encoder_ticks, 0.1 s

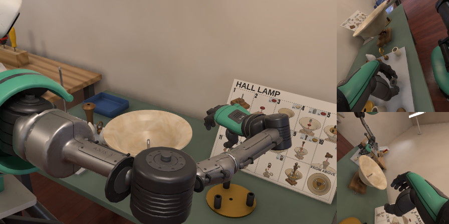R joints 84 83 -83 86 159 -69 -108, 491 -339 994, 34 47 -82, 0 87 50, 50, tips 15 14 125, 21 79 125, 5 79 125, -13 80 121, -27 81 110. L joints -32 53 16 129 74 -58 -44, 316 263 771, 0 0 -100, -54 84 0, 18, tips 15 -29 124, 24 -62 126, 6 -62 125, -10 -40 61, -21 -39 55. Torso joints 237. Base. Camera -200 -813 1504, 64 61 -47, 69 -72 1
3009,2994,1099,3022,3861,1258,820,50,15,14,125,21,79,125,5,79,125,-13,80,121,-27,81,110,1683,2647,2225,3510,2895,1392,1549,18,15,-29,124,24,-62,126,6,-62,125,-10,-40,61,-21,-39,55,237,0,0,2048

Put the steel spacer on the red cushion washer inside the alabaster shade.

3009,2992,1099,3020,3861,1258,820,50,15,14,125,21,79,125,5,79,125,-13,80,121,-27,82,110,1749,2682,2211,3546,2879,1359,1656,4,17,-44,120,23,-54,123,6,-56,122,-10,-40,58,-21,-39,53,237,0,0,2048
